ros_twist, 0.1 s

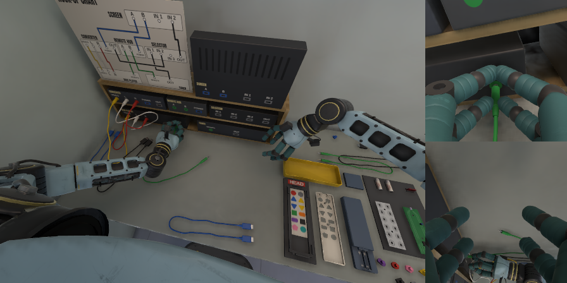R 500 -70 917, -7 50 -87, -99 -13 0, 50, tips 18 -33 131, 19 33 131, -19 33 131, -19 -33 131. L 537 313 856, 97 12 -23, 7 -98 -20, 0, tips 19 5 129, 19 -5 130, -19 -10 130, -19 9 130. Base. Head 17 54. Camera 120 22 1422, 56 17 -81, 29 -96 0

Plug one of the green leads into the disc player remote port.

right_twist: {linear: {x: 0.000, y: 0.000, z: 0.000}, angular: {x: 0.00, y: 0.00, z: 0.00}}
right_gripper: {position: 0.050}
right_thumb: {thumb_x: 0.000, thumb_y: 0.000, thumb_z: 0.000}
right_index: {index_x: 0.000, index_y: 0.000, index_z: 0.000}
right_middle: {middle_x: 0.000, middle_y: 0.000, middle_z: 0.000}
right_ring: {ring_x: 0.000, ring_y: 0.000, ring_z: 0.000}
left_twist: {linear: {x: -0.004, y: -0.001, z: -0.005}, angular: {x: 0.00, y: 0.00, z: 0.00}}
left_gripper: {position: 0.000}
left_thumb: {thumb_x: 0.000, thumb_y: 0.000, thumb_z: 0.000}
left_index: {index_x: 0.000, index_y: 0.000, index_z: 0.000}
left_middle: {middle_x: 0.000, middle_y: 0.000, middle_z: 0.000}
left_ring: {ring_x: 0.000, ring_y: 0.000, ring_z: 0.000}
cmd_vel: {linear: {x: 0.000, y: 0.000}, angular: {z: 0.00}}
head: {pan: 0.00, tilt: 0.00}
